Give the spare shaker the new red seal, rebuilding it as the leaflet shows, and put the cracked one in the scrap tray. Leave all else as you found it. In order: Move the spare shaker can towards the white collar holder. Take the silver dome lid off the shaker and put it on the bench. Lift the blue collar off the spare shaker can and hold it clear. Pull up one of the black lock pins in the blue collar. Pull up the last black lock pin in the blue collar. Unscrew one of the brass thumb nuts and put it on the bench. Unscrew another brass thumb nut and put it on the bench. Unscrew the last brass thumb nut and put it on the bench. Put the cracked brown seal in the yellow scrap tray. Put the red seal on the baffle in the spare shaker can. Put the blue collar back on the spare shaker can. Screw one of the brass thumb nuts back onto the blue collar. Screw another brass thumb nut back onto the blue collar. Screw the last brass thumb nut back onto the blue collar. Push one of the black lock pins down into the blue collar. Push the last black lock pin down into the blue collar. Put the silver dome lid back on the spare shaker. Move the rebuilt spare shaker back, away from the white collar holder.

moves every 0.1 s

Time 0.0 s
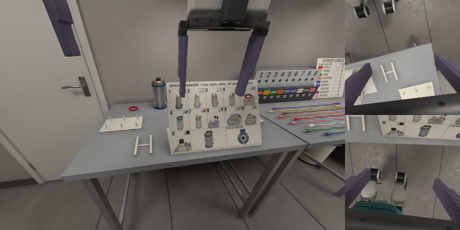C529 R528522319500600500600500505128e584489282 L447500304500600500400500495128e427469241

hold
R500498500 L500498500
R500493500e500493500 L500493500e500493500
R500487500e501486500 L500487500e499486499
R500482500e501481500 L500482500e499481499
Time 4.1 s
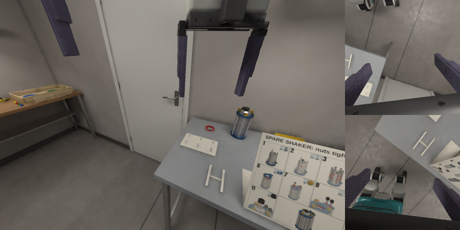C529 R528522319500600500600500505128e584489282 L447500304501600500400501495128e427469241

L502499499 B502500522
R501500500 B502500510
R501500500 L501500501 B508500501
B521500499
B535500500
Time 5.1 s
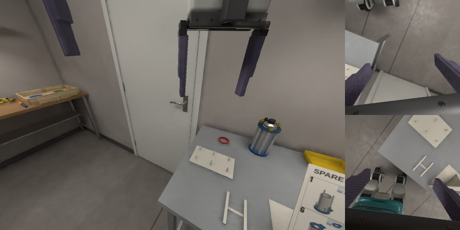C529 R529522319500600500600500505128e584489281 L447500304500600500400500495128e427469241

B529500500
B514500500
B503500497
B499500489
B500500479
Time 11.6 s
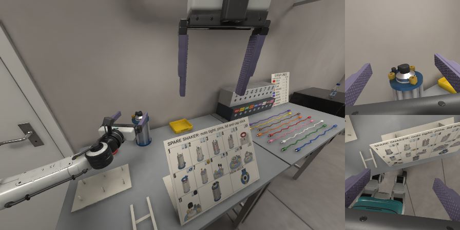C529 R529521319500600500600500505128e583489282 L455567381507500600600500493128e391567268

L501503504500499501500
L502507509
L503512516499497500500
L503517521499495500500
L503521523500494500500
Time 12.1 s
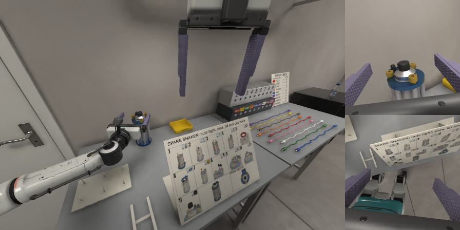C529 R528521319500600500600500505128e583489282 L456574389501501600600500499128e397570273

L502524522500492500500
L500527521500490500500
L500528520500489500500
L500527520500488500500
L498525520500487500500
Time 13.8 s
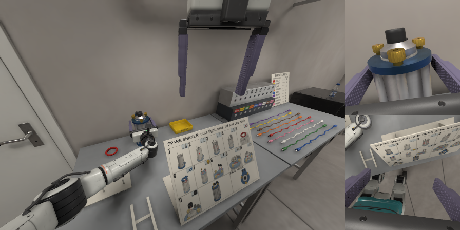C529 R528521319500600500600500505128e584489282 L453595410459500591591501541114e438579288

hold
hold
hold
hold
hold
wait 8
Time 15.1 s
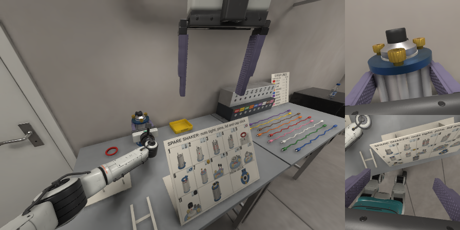C529 R529521319500600500600500505128e584489282 L453595410459500591591501541084e438579288

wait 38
L501499501
L501496500
L502493498500503500500
L504489495500506500500
L507485490500510500500
L509482485501514500500e459496491
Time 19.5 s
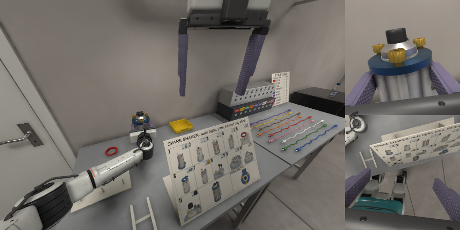C529 R529521319500600500600500505128e584488281 L456594406471503596596501529084e429580285

L510481481503517500500
L512484478504520501500
L513487475503521501500
L513488475503521500500
L514487475504521499500
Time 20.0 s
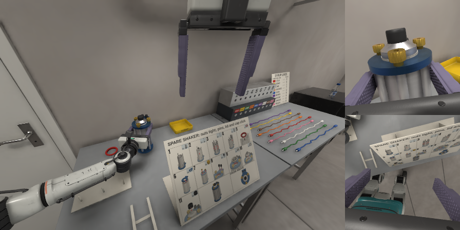C529 R529522319500600500600500505128e584489281 L463592392511502599599500489084e405578275

L514487474504521500500
L513488473503521500500
L512487474503521500500
L510488478502517500500
L508488482502513499500
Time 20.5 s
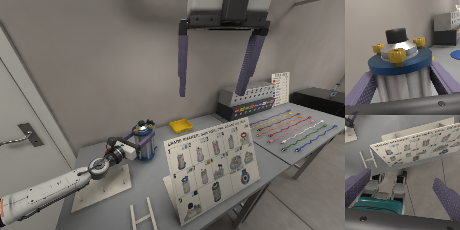C529 R529522319500600500600500505128e584489281 L471592378548502588588500452084e392576263

L510485484504512498500
L511488487503511499500e515539478
L506491490502508500500e528548477
L498492492502505499500e530544477
L496493491502504498500
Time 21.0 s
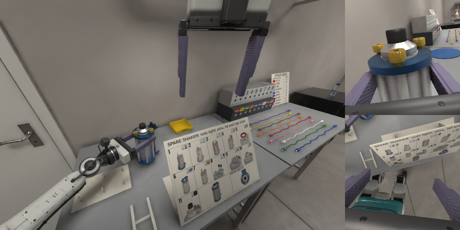C529 R528522319500600500600500505128e584489281 L474592371564503577577500436084e399594252

L502491490503506497500
L505489490503506497500
L508490486502510498500
L510492477501516499500
L511493471501520499500
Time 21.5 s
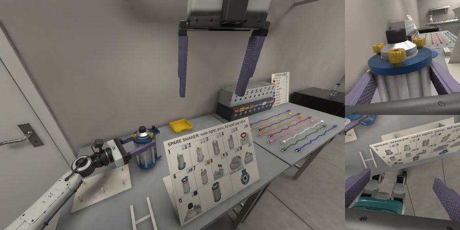C529 R529522319500600500600500505128e584489281 L478592362580502560560500420084e403599249

L511493470502520498500
L510495474502517498500
L508498480501513498500
L505501486501509498500
L503502492501505498500
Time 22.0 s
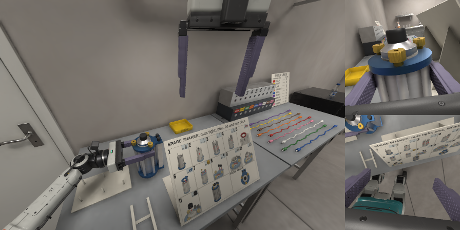C529 R529522319500600500600500505128e584489281 L482594351593500537537500407084e405599252

L501503497501502499500
L501502498
L500500499
L500501499
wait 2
L500502499500500499530
hold
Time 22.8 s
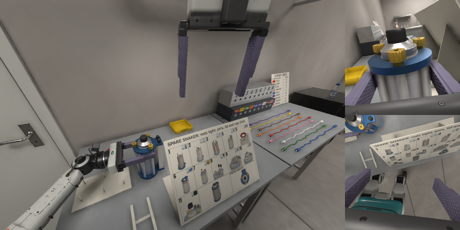C529 R528522319500600500600500505128e584489282 L482595351593500536536501407084e406599253

hold
hold
L500501500
hold
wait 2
B500500501
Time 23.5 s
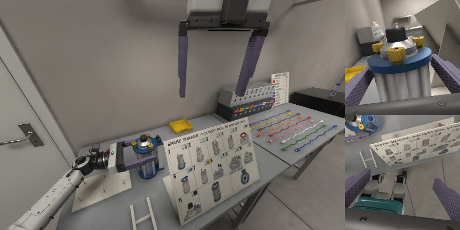C529 R529522319500600500600500505128e584489282 L482595351593500536536501407114e406599253

R499500500 L501500500 B500500502
R498500500 L503500500500501500500 B500500504
R497500501500499500500 L504500500 B500500507
R496500501 L504500501500501500500 B500500509
R496500501500499500500 L505500501500501500500 B500500511
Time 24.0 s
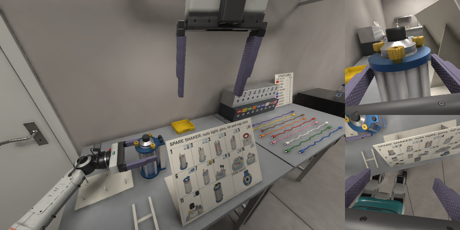C529 R527522320500600500600500506128e583489282 L483596351594499535535501406114e407599254

R496500500500499500500 L508500501500502500500 B500500513
R497500500500499500500 L510500502500502500500 B500500515
R497500501500499500500 L512500502500502500500 B500500517
R497500501 L513500501500503500500 B500500518
R497500501500499500500 L515500501500503500500 B500500520
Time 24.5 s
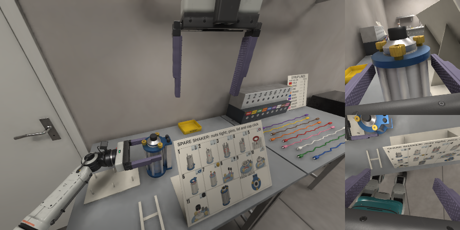C529 R525522320500600500600500508128e581489282 L489596352595499531531500405114e410599257

R498500500 L517500502500503500500 B500500521
R498500500 L518500502500504500500 B500500521
R498500500 L519500501500504500500 B500500522
L520499501500504500500 B500500523
R499500500 L520500501500504501500 B500500523
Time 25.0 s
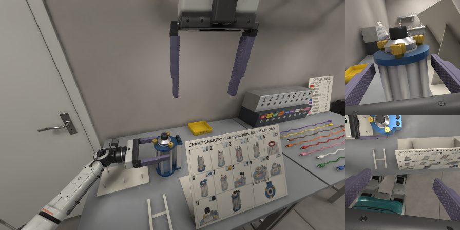C529 R524522320500600500600500508128e580489283 L500596353597499524524500403114e417598264

L521500501500504501500 B500500523
L522500500500504500500 B500500523
L522500500500504500500 B500500522
L521500500500504500500 B500500521
R501500500 L521500499500504500500 B500500520
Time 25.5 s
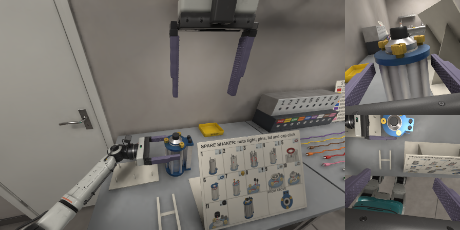C529 R524522320500600500600500508128e580489283 L512596353599499516516501401114e424597270

L520500499500504500500 B500500519
R502500500 L519500498500504500500 B500500518
R502500500 L518500498500504500500 B500500517
R502500499 L517500498500503500500 B500500515
R503500499500501500500 L515500498500503500500 B500500513
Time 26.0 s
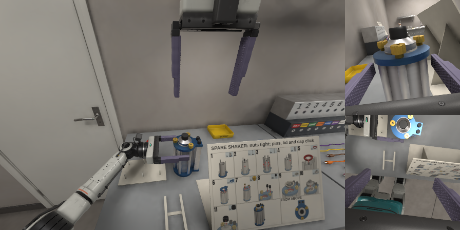C529 R525522320500600500600500508128e581489283 L522596352600499508508501400114e432594275

R504499499 L514500499500503501500 B500500510
R504499500500501500500 L513500499500502501500 B500500508
R503500500500501500500 L511500498500502500500 B500500506
R503500499500501500500 L507500499 B500500504
R503500499500501500500 L506500499500501500500
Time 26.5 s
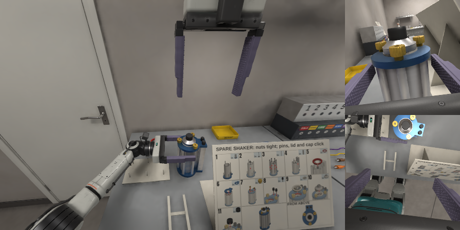C529 R527522320500600500600500506128e582489282 L528596352600499504504501400114e436592278

R504500499500501500500 L505500499
L504500499500501500500
R501500500 L502500500
hold
hold
